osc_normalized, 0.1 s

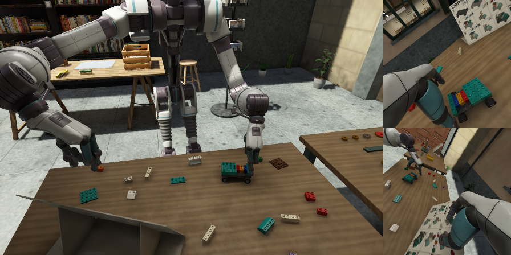R 766 -428 318, 0 0 -100, 52 86 0, 26, tips 22 26 153, 22 90 155, 9 54 92. L 644 176 91, 0 0 -100, -94 35 0, 84, tips 21 14 152, 21 -127 153, 9 -54 93. Base. Camera 1313 -267 723, -83 23 -52, 27 96 -1

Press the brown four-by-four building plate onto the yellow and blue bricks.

[0.000, 0.000, 0.000, 0.000, 0.000, 0.000, 0.57, 0.000, 0.000, 0.000, 0.000, 0.000, 0.000, 0.000, 0.000, 0.000, -0.030, 0.108, -0.002, 0.000, 0.002, 0.083, -0.24, 0.000, -0.025, -0.006, 0.000, 0.019, 0.000, 0.000, 0.000, 0.000, 0.000, 0.000, 0.000]
